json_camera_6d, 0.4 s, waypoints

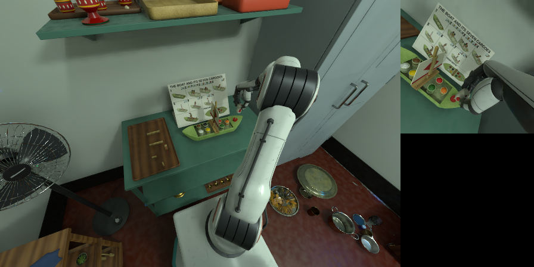R 251 -179 923, -1 66 75, -47 -66 58, 24, tips 21 41 177, 33 88 178, 9 85 178, -14 61 80, -31 60 72. Base. Camera 788, 0 -65 -76
{"arm": {"position": [0.251, -0.179, 0.923], "rotation": [-0.883, 0.350, -0.314, -0.470, -0.665, 0.581], "gripper": 0.024, "thumb": [0.021, 0.041, 0.177], "index": [0.033, 0.088, 0.178], "middle": [0.009, 0.085, 0.178], "ring": [-0.014, 0.061, 0.080], "little": [-0.031, 0.060, 0.072]}, "base": [0.000, 0.000, 0.000]}

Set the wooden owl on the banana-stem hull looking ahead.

{"arm": {"position": [0.252, -0.166, 0.970], "rotation": [-0.884, 0.353, -0.308, -0.468, -0.672, 0.574], "gripper": 0.010, "thumb": [0.022, 0.050, 0.175], "index": [0.033, 0.085, 0.177], "middle": [0.009, 0.078, 0.175], "ring": [-0.015, 0.061, 0.079], "little": [-0.031, 0.060, 0.073]}, "base": [0.000, 0.000, 0.000]}
